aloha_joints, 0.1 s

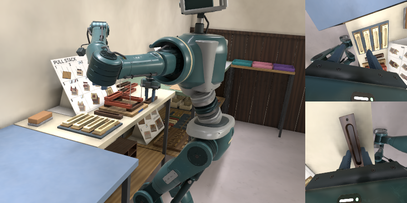R joints 87 54 -109 119 -103 73 -31, 376 -215 19, 1 0 -100, -99 -14 -1, 30. L joints 91 86 -69 134 106 -106 -62, 290 330 225, 0 0 -100, 93 -37 0, 66. Torso joints 362. Base. Camera -401 1114 493, 47 -83 -30, -86 -51 6
[1.587, 1.500, -1.197, 2.330, 1.848, -1.848, -1.078, 0.60, 1.517, 0.947, -1.896, 2.082, -1.794, 1.268, -0.535, 0.27, 0.362, 0.000, 0.000, 0.000]

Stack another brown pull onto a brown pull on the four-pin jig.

[1.587, 1.500, -1.197, 2.330, 1.848, -1.849, -1.078, 0.60, 1.519, 0.948, -1.894, 2.084, -1.791, 1.270, -0.536, 0.18, 0.362, 0.000, 0.000, 0.000]
